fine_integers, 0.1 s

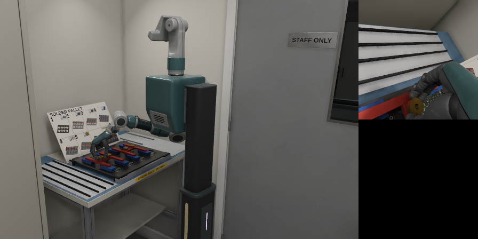R 453 137 78, 0 0 -100, 64 76 0, 22, tips 14 26 125, 24 61 125, 7 65 126, -10 43 56, -22 42 51. Base. Camera -848 903 669, 67 -70 -26, -71 -70 2
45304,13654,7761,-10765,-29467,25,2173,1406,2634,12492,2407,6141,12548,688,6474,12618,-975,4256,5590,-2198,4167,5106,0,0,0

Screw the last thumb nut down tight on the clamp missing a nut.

45427,13795,7727,-15843,-27124,22,673,1510,2906,12467,2307,6042,12448,660,6276,12562,-990,4198,5629,-2156,4142,5141,1,-1,1
